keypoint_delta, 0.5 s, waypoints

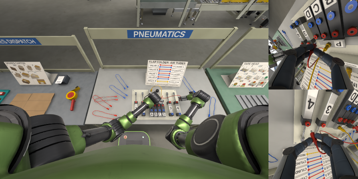R 454 802 362, -42 87 26, -88 -31 -36, 3, tips 0 -9 145, 12 12 147, -12 9 146. L 244 798 323, 66 75 7, -68 54 50, 2, tips 0 9 144, 12 -7 146, -12 -12 146. Base. Head 0 60. Camera 937, 0 87 50, 100 0 0

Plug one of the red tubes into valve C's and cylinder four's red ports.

R504537454491453576498457579t500516492i500485494m500489495 L507518462491487561486501559t500487494i500511495m500512495 B500501500 E501500
